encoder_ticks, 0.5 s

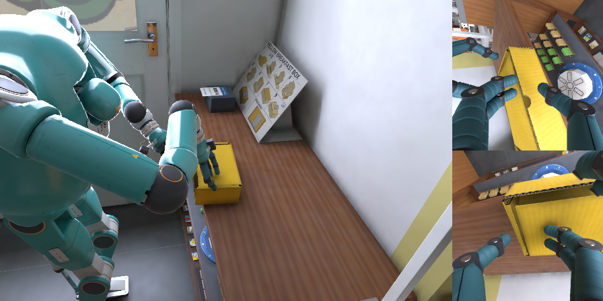R joints 69 36 -71 110 46 -93 2, 447 -71 850, 38 -10 -92, 12 99 -5, 49, tips 0 -34 146, 12 32 146, -12 33 147. L joints 22 39 -56 129 0 -51 40, 363 6 832, 63 -57 -53, -39 35 -85, 30, tips 0 24 145, 12 -23 146, -12 -23 146. Torso joints 487. Base. Camera 321 -808 1533, 17 78 -61, 99 -15 8
2834,2456,1235,3294,2573,987,2066,49,0,-34,146,12,32,146,-12,33,147,2297,2491,1408,3512,2048,1469,2503,30,0,24,145,12,-23,146,-12,-23,146,487,0,0,2048

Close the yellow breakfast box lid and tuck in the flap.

2856,2462,1237,3301,2598,978,2069,50,0,-34,146,12,33,146,-12,33,147,2324,2495,1418,3484,2080,1486,2500,30,0,24,145,12,-23,146,-12,-24,147,487,0,0,2048
